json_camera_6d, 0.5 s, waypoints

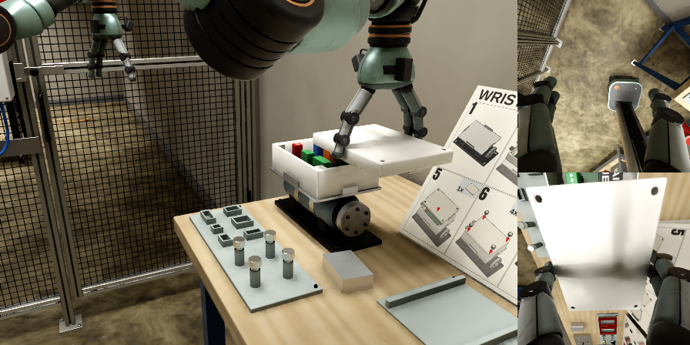R 190 -46 680, 1 94 34, 92 -15 37, 125, tips 0 -76 144, 12 66 146, -12 66 147. L -379 -256 1125, 1 94 34, 82 19 -54, 126, tips 0 75 145, 12 -74 147, -12 -74 147. Base. Camera 384, -1 -94 -34
{"right": {"position": [0.190, -0.046, 0.680], "rotation": [-0.401, -0.310, 0.862, 0.916, -0.150, 0.373], "gripper": 0.125, "thumb": [0.000, -0.076, 0.144], "index": [0.012, 0.066, 0.146], "middle": [-0.012, 0.066, 0.147]}, "left": {"position": [-0.379, -0.256, 1.125], "rotation": [0.568, -0.290, 0.770, 0.823, 0.186, -0.537], "gripper": 0.126, "thumb": [0.000, 0.075, 0.145], "index": [0.012, -0.074, 0.147], "middle": [-0.012, -0.074, 0.147]}, "base": [0.000, 0.000, 0.000]}

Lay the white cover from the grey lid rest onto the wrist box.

{"right": {"position": [0.143, -0.075, 0.774], "rotation": [-0.402, -0.310, 0.862, 0.916, -0.150, 0.373], "gripper": 0.110, "thumb": [0.000, -0.044, 0.151], "index": [0.012, 0.035, 0.149], "middle": [-0.012, 0.038, 0.150]}, "left": {"position": [-0.379, -0.256, 1.125], "rotation": [0.568, -0.291, 0.770, 0.823, 0.186, -0.537], "gripper": 0.126, "thumb": [0.000, 0.075, 0.145], "index": [0.012, -0.074, 0.147], "middle": [-0.012, -0.074, 0.147]}, "base": [0.000, 0.000, 0.000]}
